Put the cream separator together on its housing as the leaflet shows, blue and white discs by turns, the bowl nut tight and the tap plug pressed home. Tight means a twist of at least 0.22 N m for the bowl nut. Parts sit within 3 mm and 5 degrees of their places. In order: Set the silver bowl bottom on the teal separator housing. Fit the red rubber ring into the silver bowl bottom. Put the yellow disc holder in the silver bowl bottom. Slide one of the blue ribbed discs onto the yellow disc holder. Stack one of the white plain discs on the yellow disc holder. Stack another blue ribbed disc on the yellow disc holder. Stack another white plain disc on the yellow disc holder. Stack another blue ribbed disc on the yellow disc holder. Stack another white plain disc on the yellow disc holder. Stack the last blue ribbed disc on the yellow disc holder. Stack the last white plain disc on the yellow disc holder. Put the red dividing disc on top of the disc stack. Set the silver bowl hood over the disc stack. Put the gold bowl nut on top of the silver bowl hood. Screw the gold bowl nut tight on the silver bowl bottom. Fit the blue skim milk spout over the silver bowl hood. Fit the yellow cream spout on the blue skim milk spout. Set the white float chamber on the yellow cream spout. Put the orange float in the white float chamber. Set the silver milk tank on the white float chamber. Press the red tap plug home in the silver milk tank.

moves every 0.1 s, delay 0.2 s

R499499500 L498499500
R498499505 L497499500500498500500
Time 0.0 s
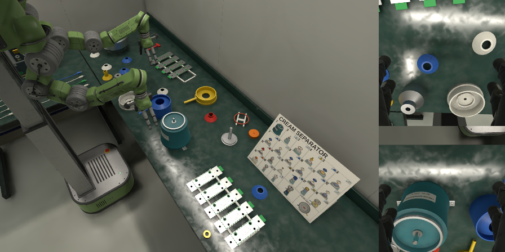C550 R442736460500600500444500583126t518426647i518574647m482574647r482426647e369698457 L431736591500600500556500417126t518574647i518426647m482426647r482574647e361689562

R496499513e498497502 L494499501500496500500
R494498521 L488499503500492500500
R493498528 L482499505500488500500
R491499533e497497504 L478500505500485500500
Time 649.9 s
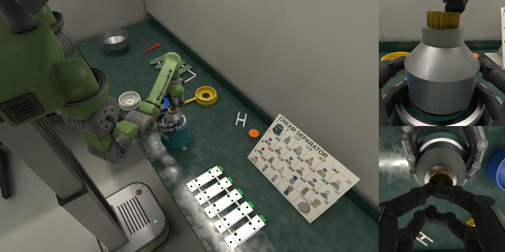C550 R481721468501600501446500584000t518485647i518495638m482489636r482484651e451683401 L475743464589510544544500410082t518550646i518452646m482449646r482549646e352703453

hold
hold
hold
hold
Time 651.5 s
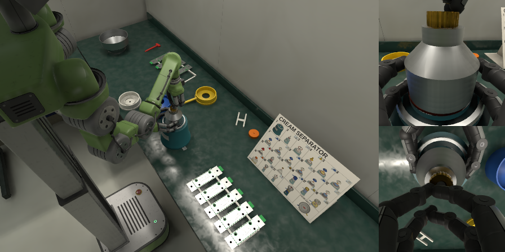C550 R481721468500600501446500584000t518484647i518495638m482489636r482484651e451683401 L475743464589510544544500410084t518550646i518450646m482450646r482550646e352703453

Li500532495m500534495
hold
hold
Li500535496m500536496r500464496
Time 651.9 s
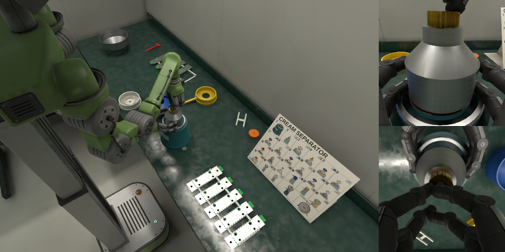C550 R481721468501600501446500584000t518484647i518496638m482489636r482484651e451683401 L475743464589510544544500410086t518551646i518450646m482449646r482551646e352703453

Lt501478498m500534495
Li500532496m500533495r500467495
Li500533496
Lt501476498i500537495m500536495r500463494
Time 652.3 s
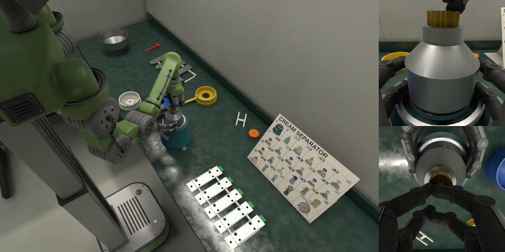C550 R481721468501600501446500584000t518485646i518495638m482489637r482486651e451683401 L475743464589510544544500410080t518549646i518453646m482451646r482549646e352703453

Li500532495r500466495
Lt500480499i500531496m500532496r500468496
Lt500476498i500536495m500536495r500464495
Lr500463495
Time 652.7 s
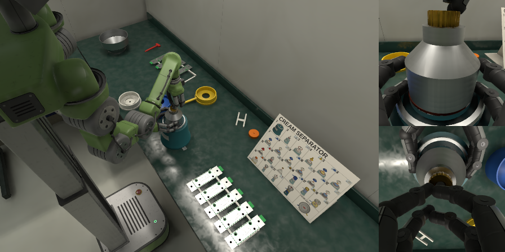C550 R481721468500600501446500584000t518484647i518496638m482489636r482484651e451683401 L475743464589510544544500410086t518551646i518450646m482449646r482551646e352703453

hold
hold
hold
Lr500462495
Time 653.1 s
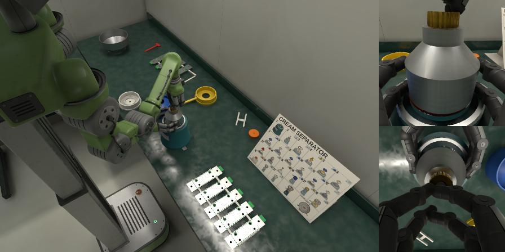C550 R481721468501600501446500584000t518484647i518496638m482489636r482483651e451683401 L475743464589510544544500410084t517551646i518451646m482449646r482551646e352703453

Li500531496r500467496
Li500537495r500462495
R498509496t500519492i500491498m500494499r500538479 Lt501477499i500534496m500535496r500465496
R498506496t500509495i500504503m500507505r500525486e498499495 Lt501485500i500523499m500524499r500476499
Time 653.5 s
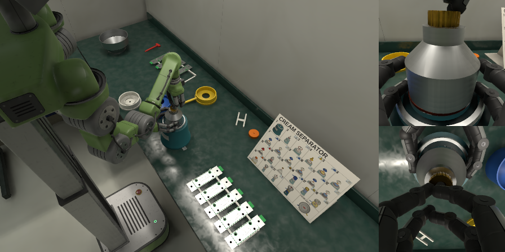C550 R481721468501600501446500584000t518484647i518496638m482489636r482484651e451683401 L475743464589510544544500410086t517551646i518450646m482449646r482551646e352703453

R498502496t500495499i500523508m500528510r500501494 Lt501499501i500504502m500505501r500495501
R498499496t500486500i500533508m500538510r500486496 Lt501506500i500492501m500494500r500506500
R498497497t500485501i500529506m500533507r500484498 Lt501507500i500492500m500493500r500507500
R499497498i500516502m500519502 L502498500t500505500r500508500
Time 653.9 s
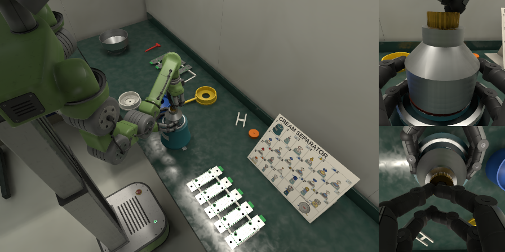C550 R481721467500600500446500584001t518485646i518501641m482497639r482486649e450682401 L475743464589510544544500410084t518551647i518451646m482449646r482551646e352703453

L499499500t500502500m500498500r500504500
L498499499i500499500r500501500
R498500499500497500500 Lr500499500
R497500499500490500500
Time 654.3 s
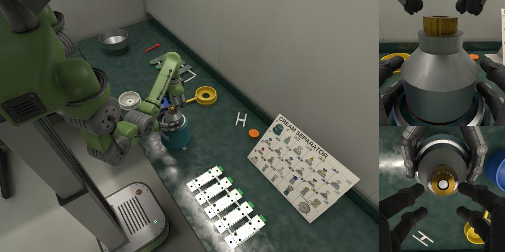C550 R481720467500600500446500584043t518470647i518529647m482529647r482471647e450681400 L476742464589510544544500410098t518557647i518443646m482443646r482558647e353703453

R496501498500484500500
R495502497500482500500
R495502497500481500500
R495502497500480500500
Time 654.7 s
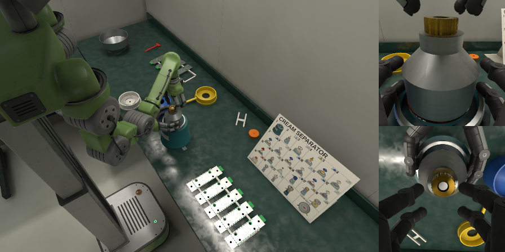C550 R480720467500600500436500577044t518470647i518529647m482530647r482470647e450681400 L476742464589510544544500410098t518557647i518443646m482443646r482557647e353703453

R495502496500480500500e497495495
R495502494500481500500
R495501495500479500500
R497501497500473500500
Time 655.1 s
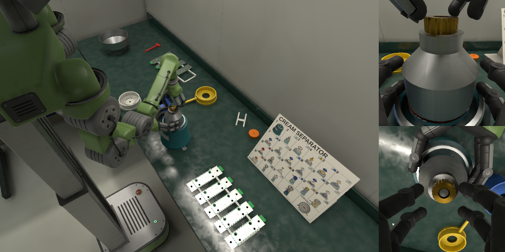C550 R478722466500600500417500556044t518470647i518529647m482530647r482470647e448680398 L476742464589510544544500410098t518557647i518443646m482443646r482557647e352703453

R499501498500467500500
R500501498500465500500
R500501499500464500500
R499501499500464500500
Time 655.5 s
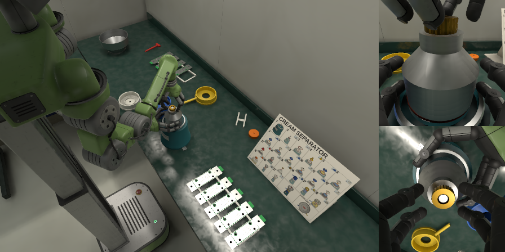C550 R477722465500600500402500521044t518470647i518529647m482530647r482470647e447678396 L476742464589510544544500410098t518557647i518443646m482443646r482557647e353703453

R499501499501464500500 L499499499
R499502499501464500500
R499501499500468500500
R499500499500481500500
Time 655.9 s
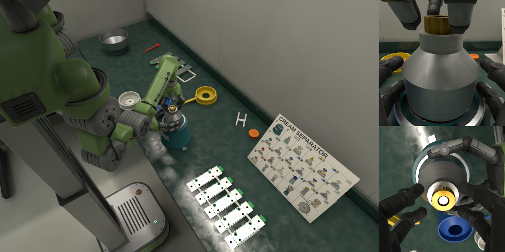C550 R477723465499600500405499469044t518470647i518529647m482530647r482470647e447677396 L476742464589510544544500410098t518557647i518443646m482443646r482557647e352703453

hold
hold
hold
hold
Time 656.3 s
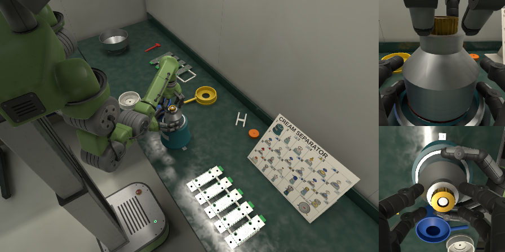C550 R477723465499600500418499442044t518470647i518529647m482530647r482470647e447675395 L476742464589510544544500410098t518557647i518443646m482443646r482557647e352703453

R499500499
R498501499
hold
hold
hold
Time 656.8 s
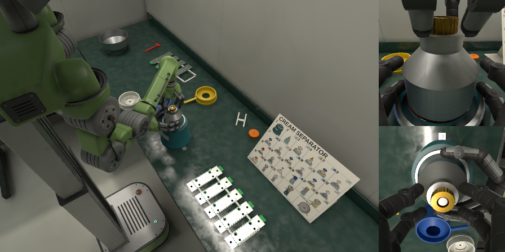C550 R477724465499600500418499443044t518470647i518529647m482530647r482470647e447676395 L476742464589510544544500410098t518557647i518443646m482443646r482557647e352703453

R500500499t500504500i500496500m500496500r500504500 L499500500t500496500i500505500m500504500r500496500
R499501499t500505500i500495500m500495500r500505500 L498501500t500491500i500510500m500510500r500490500
Rt500505500i500495500m500495500r500505500 Lt500497501i500504501m500504501r500496501
Ri500496499m500497499r500504499 Lt500489500i500517500m500517500r500483500
Rt500509497i500486496m500487496r500514496 Lt500477498i500534496m500534496r500467496
Rt500502499i500497499m500497499r500503499 Lt500467495i500545490m500546490r500455490
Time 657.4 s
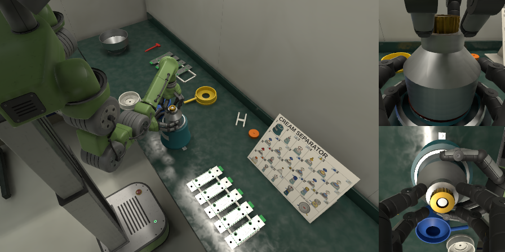C550 R477724465499600500418499443035t518474647i518525647m482526647r482475647e447676395 L476743464589510544544500410088t518552647i518448646m482448647r482552647e352703453

Rt500507498i500491498m500491498r500509498 Li500547490r500453490
Rt500497501i500506502m500505502r500494502 Lt501466494i500543489m500546489r500454489
Rt500498501m500505502 Li500549489m500550489r500450489
R499499499 Li500549489m500549489r500451489
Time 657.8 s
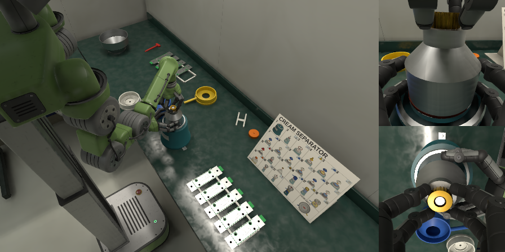C550 R477724465499600500418499443022t518479645i518517645m482518644r482483645e447676395 L475743464589510544544500410088t517553646i518449646m482448646r482552646e352703453

Rt500499501 L501499500t501463494i500550489m500550489r500450489
L500500499m500551489
Lt501467494i500543490m500545490r500454491
Lt501468495i500543491m500543491r500456492
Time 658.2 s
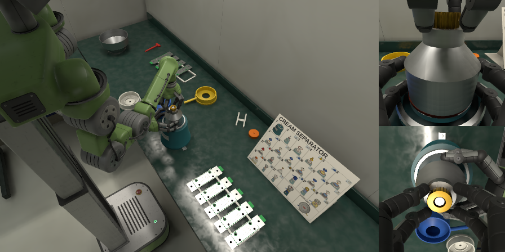C550 R477724465499600500418499443029t518477646i518522646m482523646r482477646e447676395 L475743464589510544544500410081t518550647i518453646m482451646r482550646e352703453

Lt501470495i500540493m500540492r500458494
Lt501473497i500537495m500537494r500462495
L502499500t501474497i500536496m500536495r500464496
Lt500475497i500535496m500535495r500465496
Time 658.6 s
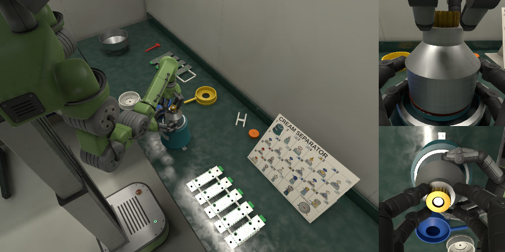C550 R477724465499600500418499443030t518477647i518523646m482523646r482477646e447676395 L475743464589510544544500410083t518550646i518451645m482451646r482550645e352703453

Lt500472497i500538494m500538494r500463495
Lt500470496i500542493m500542492r500459493
R501500500 Li500538494m500539493r500461494
R502501501 Li500537494m500541493r500459494
